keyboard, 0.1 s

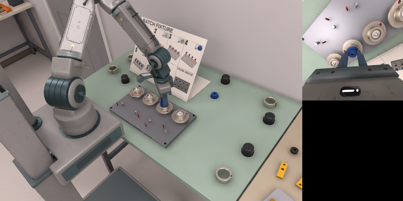R -37 772 816, -1 100 0, -24 0 97, 28. Base. Camera 850, -8 68 73, 99 12 0

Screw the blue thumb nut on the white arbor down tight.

> l1 z13
